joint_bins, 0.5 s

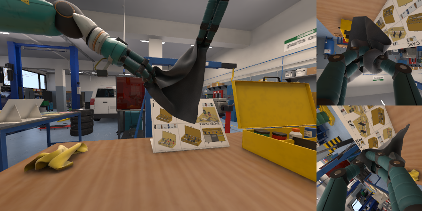R joints 112 54 -59 102 76 -84 -97, 533 -46 1283, 71 21 -67, -71 22 -67, 0, tips 0 -7 145, 12 1 146, -12 3 147. L joints 85 79 -59 110 -73 38 85, 530 118 1181, 49 -71 -50, 82 57 0, 0, tips 0 8 143, 12 -8 146, -12 -6 145. Torso joints 484. Base. Head 12 3. Camera 197 19 1108, 98 21 -5, 21 -98 0

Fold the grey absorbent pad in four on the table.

128 128 128 128 128 128 128 0 128 128 128 128 128 128 128 128 128 128 128 128 128 128 128 128 0 128 128 128 128 128 128 128 128 128 128 128 128 128 128 128
